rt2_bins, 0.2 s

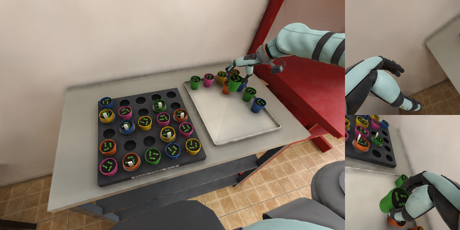R 498 -421 152, 0 0 -100, 74 68 0, 43, tips 13 12 104, 18 68 105, 3 68 105. L 428 349 263, 0 0 -100, -97 -26 0, 68, tips 13 1 105, 18 -80 106, 3 -80 106. Base. Head -18 48. Camera 105 -25 556, 58 -20 -79, -31 -95 2

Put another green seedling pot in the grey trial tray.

0 126 163 133 128 128 128 165 128 128 128 128 128 128 128 128 128 128 128 128 128 128 128 37 128 128 128 128 128 128 128 128 128 128 128 128 128 128
